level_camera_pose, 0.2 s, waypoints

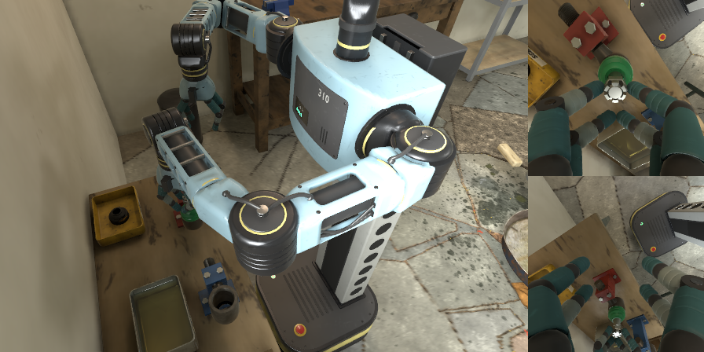R -162 552 729, 0 100 0, 99 -1 -10, 56, tips 19 -36 131, 19 36 131, -19 37 131, -19 -36 131. L -187 622 506, 0 100 0, 95 0 -30, 23, tips 18 19 130, 19 -20 131, -19 -8 127, -19 8 127. Base. Camera 778, 0 72 69, 100 0 0
R459638432500600500599499490056t500500500i500500500m500500500r500500500 L453656377500600500595500470023t500500500i500500500m500500500r500500500 B500500500

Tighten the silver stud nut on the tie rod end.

R459638432500600500599500490056 L453656376500600500595500470038t500508501i500492500m500485503r500514503
